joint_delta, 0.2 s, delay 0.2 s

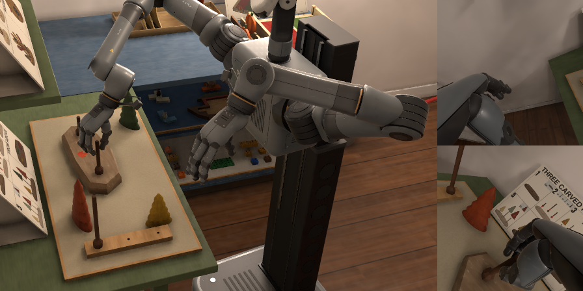R joints 108 84 -117 114 -104 35 -132, 534 -189 145, 1 0 -100, 97 24 1, 17, tips 17 30 123, 25 64 124, 6 64 124, -13 40 67. L joints 67 130 -29 140 109 -76 59, 416 314 417, 0 0 -100, -96 -28 0, 96, tips 17 13 122, 29 -106 123, 6 -107 125, -18 -107 121. Torso joints 626. Camera 964 1304 1297, -40 -70 -59, -89 46 5

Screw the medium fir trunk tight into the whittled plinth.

R499500500497508502500492t500504500i500496500m500496500r500500499 L499500500500499500500500
